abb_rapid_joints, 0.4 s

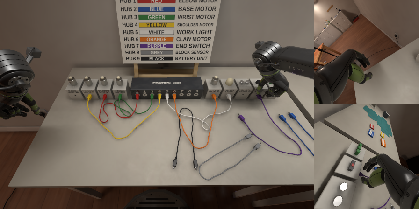R joints 97 48 -118 73 -111 89 -54, 537 -468 71, 3 0 -100, -14 -99 0, 22, tips 15 28 125, 23 65 126, 6 65 126, -10 40 66, -21 39 59. L joints 120 72 -126 121 -113 105 -45, 384 427 144, 3 -1 -100, -1 -100 1, 23, tips 15 -28 124, 23 -65 125, 6 -66 125, -10 -40 66, -22 -40 59. Torso joints 388. Base. Head 0 52. Camera 98 0 549, 62 0 -79, 0 -100 0
T_ROB_R: MoveAbsJ [97.1,48.5,-117.9,72.9,-110.7,88.8,-53.9], vmax, fine, tool0;
T_ROB_R: g_MoveTo 22.3;
T_ROB_R: Set_thumb [15.0,28.1,124.6];
T_ROB_R: Set_index [23.3,65.4,125.6];
T_ROB_R: Set_middle [6.4,65.4,125.8];
T_ROB_R: Set_ring [-9.9,40.3,65.7];
T_ROB_R: Set_little [-21.2,38.8,59.4];
T_ROB_L: MoveAbsJ [120.0,72.0,-125.6,120.9,-112.9,104.7,-45.4], vmax, fine, tool0;
T_ROB_L: g_MoveTo 22.9;
T_ROB_L: Set_thumb [15.3,-27.6,124.3];
T_ROB_L: Set_index [23.5,-65.5,125.3];
T_ROB_L: Set_middle [6.3,-65.5,125.2];
T_ROB_L: Set_ring [-9.8,-40.0,66.3];
T_ROB_L: Set_little [-21.7,-39.6,59.0];
Set_torso [387.6];
Set_base [0.0,0.0,0.0];
Set_head [0.0,51.9];

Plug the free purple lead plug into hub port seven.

T_ROB_R: MoveAbsJ [103.4,56.5,-118.4,96.5,-114.8,93.8,-50.1], vmax, fine, tool0;
T_ROB_R: g_MoveTo 22.4;
T_ROB_R: Set_thumb [15.0,28.1,124.4];
T_ROB_R: Set_index [23.3,65.3,125.6];
T_ROB_R: Set_middle [6.4,65.3,125.1];
T_ROB_R: Set_ring [-9.9,40.3,66.3];
T_ROB_R: Set_little [-20.9,38.8,59.4];
T_ROB_L: g_MoveTo 22.7;
T_ROB_L: Set_thumb [15.7,-27.0,124.5];
T_ROB_L: Set_index [23.5,-65.8,125.2];
T_ROB_L: Set_middle [6.3,-65.4,125.2];
T_ROB_L: Set_little [-21.4,-39.7,58.6];
Set_base [0.2,0.1,0.0];
